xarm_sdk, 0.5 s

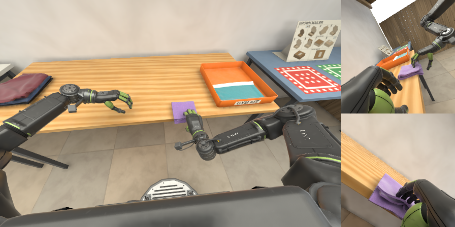R 441 -124 5, 58 7 -81, 81 3 58, 67, tips 15 6 124, 21 87 126, 4 88 125, -13 88 121, -28 90 109. L 485 182 92, -9 -53 -84, -25 83 -50, 31, tips 15 -24 124, 21 -70 125, 4 -70 125, -13 -70 122, -28 -73 109. Base. Head -5 52. Camera 97 -6 527, 61 -6 -79, -9 -100 0
right.set_servo_cartesian([440.7, -123.7, 4.8, 144.4, -2.2, 93.5])
right.set_gripper_position(593)
right.move_thumb(14.8, 5.8, 124.3)
right.move_index(21.2, 87.3, 125.5)
right.move_middle(4.3, 88.2, 125.2)
right.move_ring(-12.6, 88.0, 121.3)
right.move_little(-27.7, 90.2, 108.9)
left.set_servo_cartesian([485.2, 181.9, 92.3, -149.4, -12.1, -170.4])
left.set_gripper_position(272)
left.move_thumb(15.0, -24.0, 124.3)
left.move_index(20.9, -69.6, 125.0)
left.move_middle(4.2, -70.0, 125.0)
left.move_ring(-12.6, -70.4, 121.6)
left.move_little(-27.7, -72.6, 109.0)
base.move(0.0, 0.0, 0.0)
head.move(-5.1, 51.9)

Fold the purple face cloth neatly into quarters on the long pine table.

right.set_servo_cartesian([441.0, -123.4, 17.5, 143.7, -2.1, 93.5])
right.set_gripper_position(590)
right.move_thumb(14.8, 6.1, 124.3)
right.move_index(21.1, 87.3, 125.8)
right.move_middle(3.8, 87.3, 125.2)
right.move_ring(-12.6, 87.8, 121.3)
right.move_little(-27.6, 89.8, 109.1)
left.set_servo_cartesian([485.2, 181.9, 92.5, -149.4, -12.0, -170.4])
left.set_gripper_position(271)
left.move_thumb(15.1, -23.7, 124.4)
left.move_index(20.9, -69.1, 125.1)
left.move_middle(4.1, -70.5, 125.0)
left.move_ring(-12.7, -71.0, 121.7)
left.move_little(-27.6, -73.1, 109.0)
base.move(-0.1, 0.0, 0.0)
